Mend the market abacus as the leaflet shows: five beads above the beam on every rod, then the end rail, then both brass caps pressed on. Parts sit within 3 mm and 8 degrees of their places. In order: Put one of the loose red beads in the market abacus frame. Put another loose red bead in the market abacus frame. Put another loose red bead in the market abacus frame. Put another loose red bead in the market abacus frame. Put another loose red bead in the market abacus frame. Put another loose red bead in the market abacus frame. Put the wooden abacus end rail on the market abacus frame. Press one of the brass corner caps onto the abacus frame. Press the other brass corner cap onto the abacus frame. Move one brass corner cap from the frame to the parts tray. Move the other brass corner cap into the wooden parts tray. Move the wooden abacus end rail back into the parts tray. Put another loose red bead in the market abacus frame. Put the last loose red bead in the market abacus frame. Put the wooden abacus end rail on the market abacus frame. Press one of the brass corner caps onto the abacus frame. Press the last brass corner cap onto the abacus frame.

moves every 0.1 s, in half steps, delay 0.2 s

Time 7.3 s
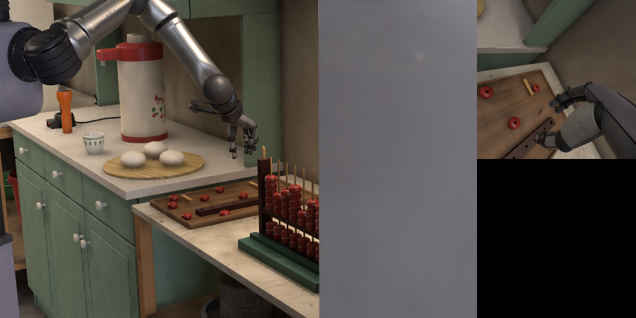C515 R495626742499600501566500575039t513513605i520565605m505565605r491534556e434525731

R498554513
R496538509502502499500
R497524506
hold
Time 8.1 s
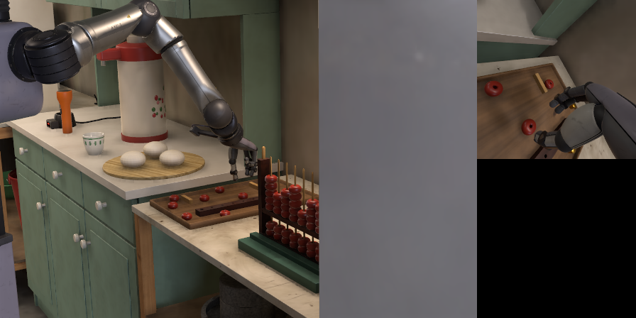C515 R496640746500600501567499574039t513513605i520565605m505565605r491534556e437537734

hold
R496496500
R494494501
hold
R496496500
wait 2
R497502499
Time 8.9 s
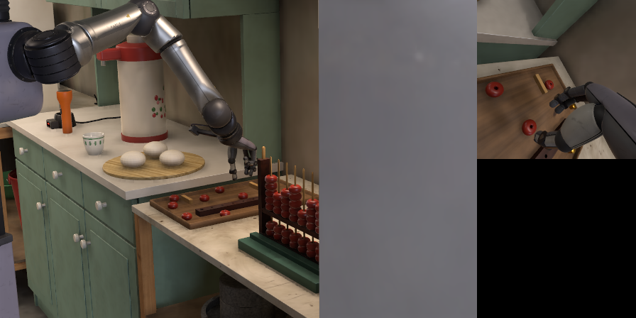C515 R495640746500600501567499574039t513513605i520565605m505565605r491534556e437537734

R497508499
R497518499
R497528499
R499538498e503538505
R498546496
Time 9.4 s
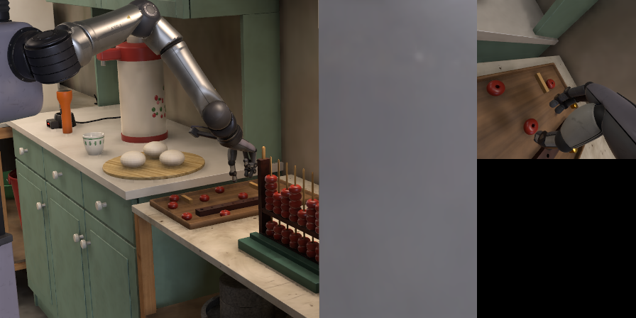C515 R495641746500600501567499574039t513513605i520565605m505565605r491534556e437538734

R499548498
R496544497
R496534497
R496524497
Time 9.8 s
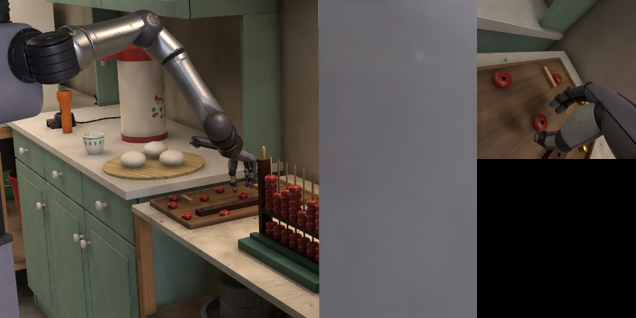C515 R495649745500600501567499574039t513513605i520565605m505565605r491534556e438544735

hold
R497506499
hold
hold
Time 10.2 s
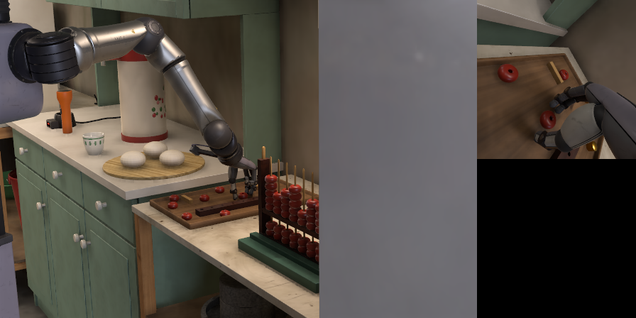C515 R495653745500600501567499574039t513513605i520565605m505565605r491534556e439548734

hold
Rt500505500i500496500m500496500
Rt500506500i500495500m500495500
Ri500495500m500495500
Rt500505500i500495500m500495500
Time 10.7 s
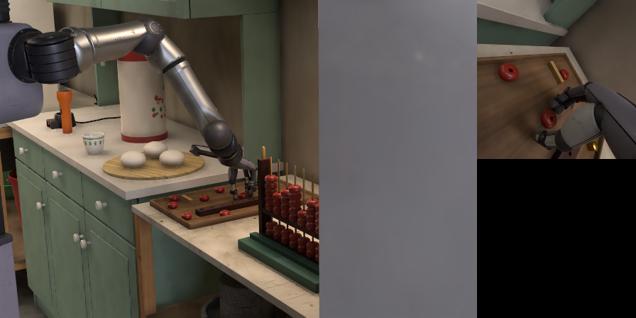C515 R495653745500600501567499574035t513515605i520563605m505564605r491534556e439549734

Rt500505500i500495500m500495500
Ri500495500m500495500
Rt500505500i500495500m500495500
Rt499500500i500495500m500495500
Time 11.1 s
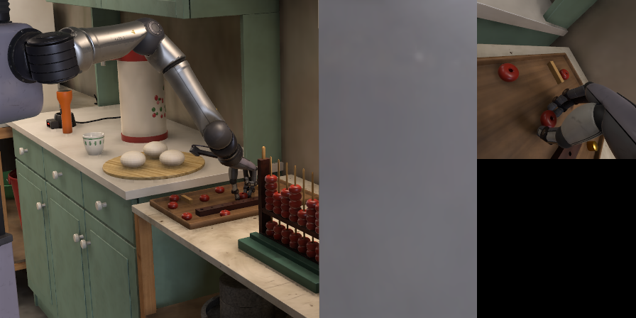C515 R495653745500600501567499574023t513521605i520557605m505557605r491534556e439549734

Rt500503499i500499499m500499499
Rt500508498i500498499m500498499r500500499
Rt501513496i500497498m500497498r500500497
Rt501513497i499495499m500495498
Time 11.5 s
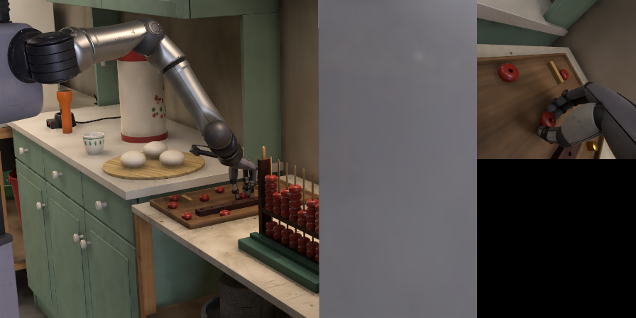C515 R495653745500600501567499574021t513521605i520555605m505555605r491534556e439549734

Ri499494499
Ri499493498m500495498r500500498
Rt501510497i499492498r500500498
Rr500500498
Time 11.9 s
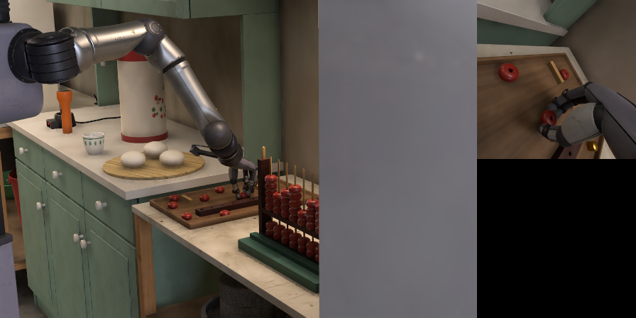C515 R495653745500600501567499574018t513524604i520556606m505554605r491534553e439549734

R498490501
R498480501r500500498
R497464499
R496448497
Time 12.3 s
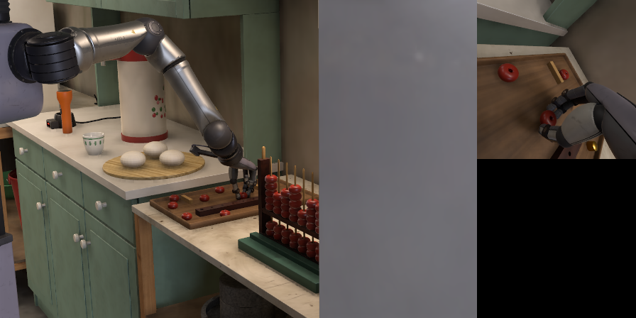C515 R495652745500600501567499574018t513524604i520555605m505554605r491534551e439549734

R499428498m500496499r500501498
R500412496498502501500
R501396488498506501500e478414493
R501386477500508500500
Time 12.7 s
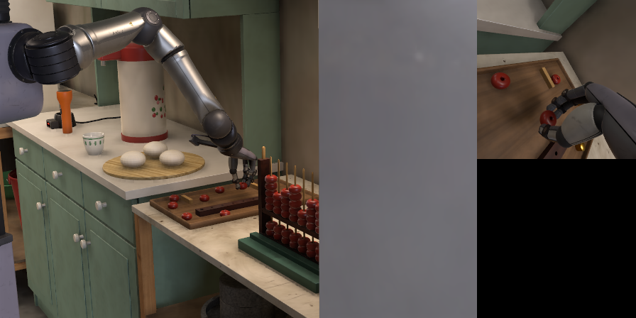C515 R495644745500600501567499574018t513524604i520555605m505554605r491534548e438543734

R501386459500510500500t502511497r500501499
R503392442500512500500
R505402425500512500500
R509410411500512500500
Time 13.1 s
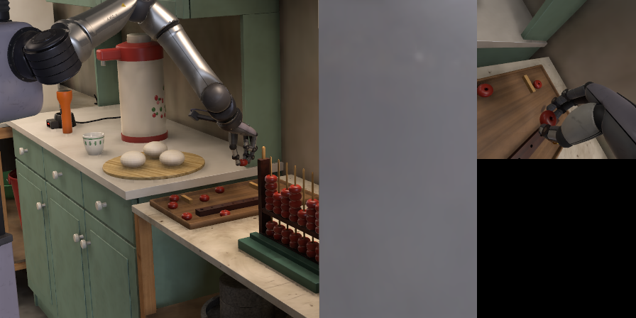C515 R496627741500600501570499571018t513524604i520555605m505554605r491535547e435529732

R510420400500512500500
R511426392500512500500
R509434389498512501500e504454452
R509436389498512501500
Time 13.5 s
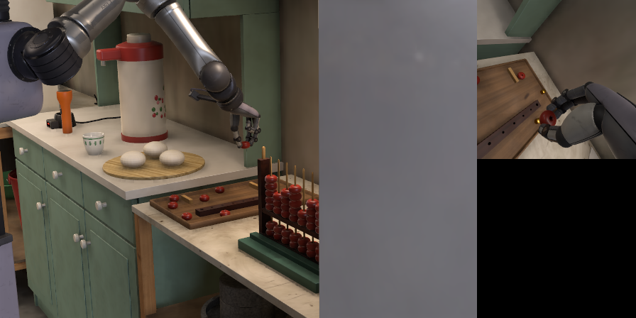C515 R498614727500600501575499566018t513524604i520555605m505554605r491536547e434517726

R507436390498514501500
R508436392500514500500
R511440388500512500500
R514446386500512500500
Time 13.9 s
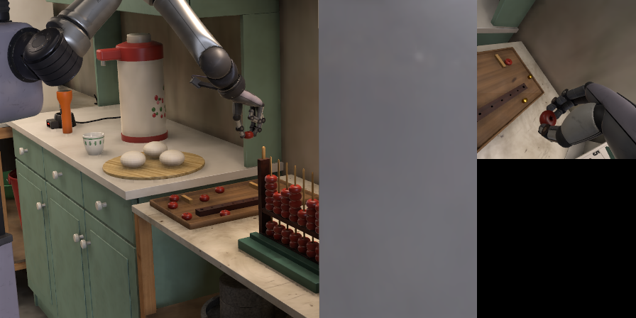C515 R500604710500600501579500561018t513524604i520555605m505554605r491536547e435509718

R517454382500512500500
R520462383500512500500
R522472380500512500500
R526478378500512500500
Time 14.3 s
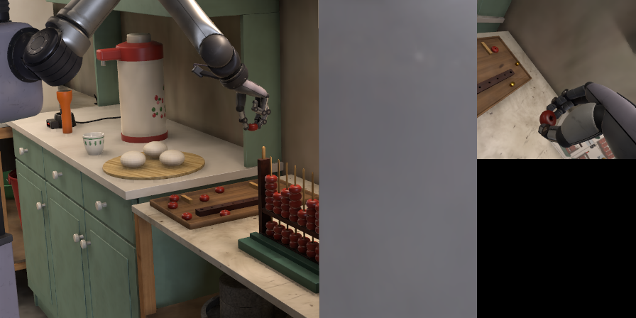C515 R502595692500600501583499556017t513524604i520555605m505554605r491536547e436505710

R529486376498512501500
R532490377498512501500
R531494384498510501500
R530498394
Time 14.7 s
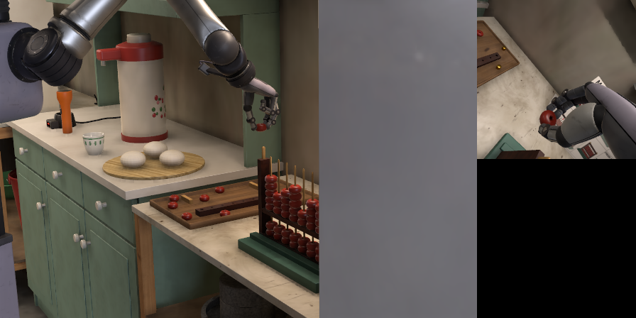C515 R507592673500600501586499550017t513524604i520555605m505554605r491536547e442505700

R525500410499504498500
R521500425
R514500445
R510498463
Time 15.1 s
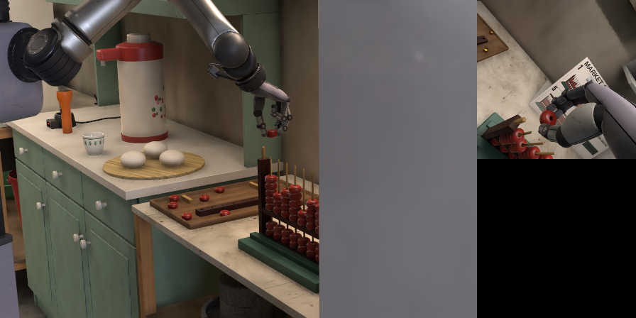C515 R512592656500600501588500547017t513524604i520555605m505554605r491536547e449509690

R505498479
hold
hold
hold
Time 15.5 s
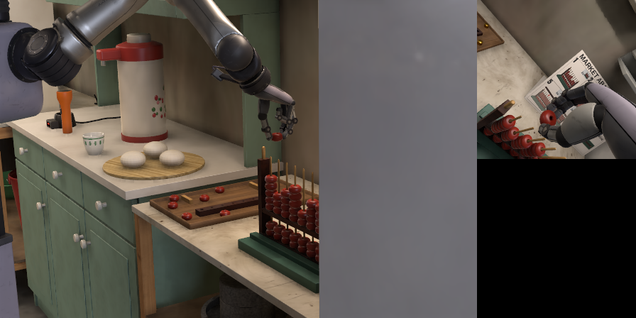C515 R514592650500600501588499547017t513524604i520555605m505553605r491536547e451511685

hold
hold
hold
R499500503
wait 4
R500498496
R504498491
R509498482
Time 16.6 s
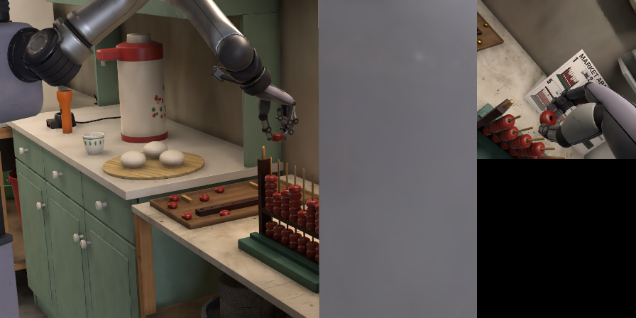C515 R514592650500600501588499547017t513524604i520555605m505553605r491536547e452511685

R515500472
R521502462
R526504450
R531504443
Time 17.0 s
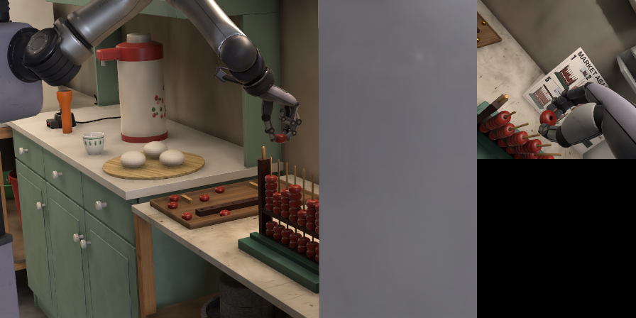C515 R516592647500600501588499547017t513524604i520555605m505553605r491536547e453513683

R532504437
R533506439
R531508443
R525514453
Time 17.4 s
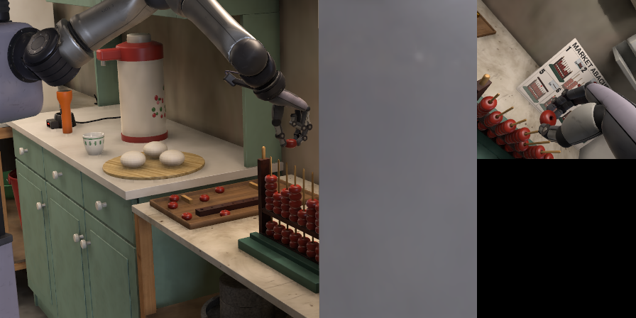C515 R521593638500600501588500547017t513524604i520555605m505553605r491536547e456518676

R519516463
R513518477
R505516488
hold
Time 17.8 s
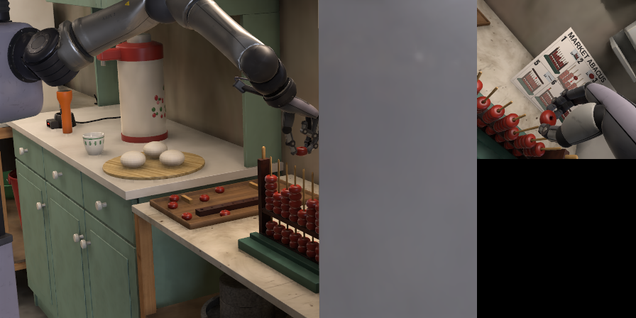C515 R525596631500600501588500547017t513524604i520555605m505553605r491536547e458524669

hold
hold
R498500501
hold
hold
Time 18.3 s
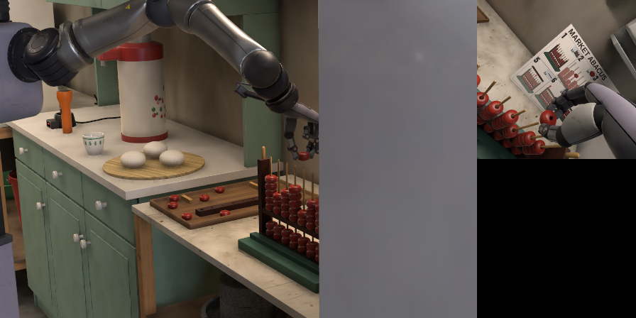C515 R526598629500600501588499547017t513524604i520555605m505553605r491536547e459527667

R498502501
R498506501
R498512501
R499516498
R499516498
R500512500
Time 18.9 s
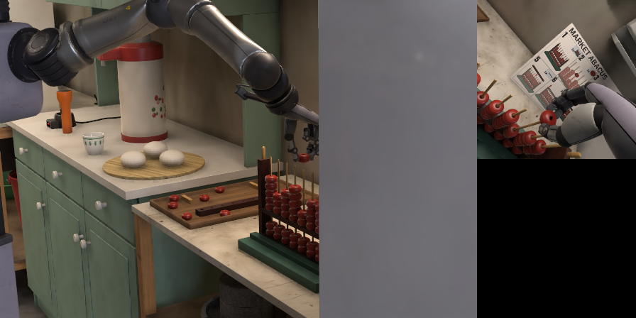C515 R526599629500600501588499547017t513524604i520555605m505553605r491536547e459527666

R498506501
hold
hold
hold
